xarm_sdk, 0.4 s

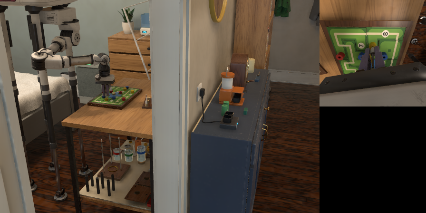R 538 -123 45, 0 0 -100, -97 -24 0, 11. Base. Camera 1566 -1974 820, -32 87 -38, 94 34 -1
arm.set_servo_cartesian([537.6, -123.1, 45.5, -180.0, 0.0, -76.0])
arm.set_gripper_position(84)
base.move(0.0, 0.0, 0.0)

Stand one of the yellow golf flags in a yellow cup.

arm.set_servo_cartesian([537.3, -123.1, 38.5, -179.9, 0.1, -76.1])
arm.set_gripper_position(63)
